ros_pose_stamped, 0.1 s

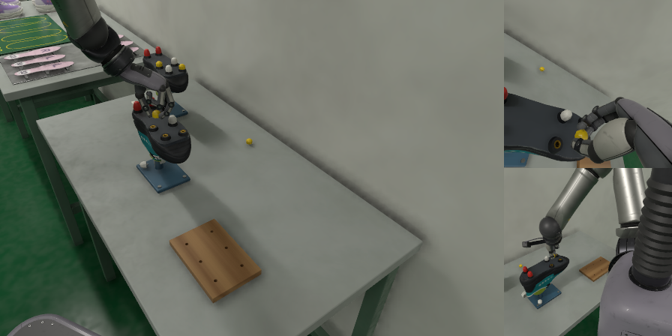R 390 -274 213, 0 -1 -100, 46 -89 1, 10, tips 13 27 104, 19 49 104, 5 50 105, -9 36 47. Base. Camera -194 -743 619, 73 31 -61, 40 -92 2
pose: {position: {x: 0.3896, y: -0.2741, z: 0.2134}, orientation: {x: 0.971, y: 0.239, z: 0.000, w: 0.004}}
gripper: {position: 0.0101}
thumb: {thumb_x: 0.0128, thumb_y: 0.0270, thumb_z: 0.1044}
index: {index_x: 0.0193, index_y: 0.0491, index_z: 0.1045}
middle: {middle_x: 0.0047, middle_y: 0.0502, middle_z: 0.1048}
ring: {ring_x: -0.0088, ring_y: 0.0360, ring_z: 0.0472}
base: {forward: 0.0000, left: 0.0000, turn_left: 0.000}

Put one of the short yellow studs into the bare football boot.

pose: {position: {x: 0.3895, y: -0.2563, z: 0.2077}, orientation: {x: 0.969, y: 0.248, z: 0.001, w: -0.001}}
gripper: {position: 0.0000}
thumb: {thumb_x: 0.0129, thumb_y: 0.0376, thumb_z: 0.1013}
index: {index_x: 0.0190, index_y: 0.0459, index_z: 0.1040}
middle: {middle_x: 0.0046, middle_y: 0.0436, middle_z: 0.1017}
ring: {ring_x: -0.0088, ring_y: 0.0360, ring_z: 0.0471}
base: {forward: 0.0000, left: 0.0001, turn_left: 0.000}
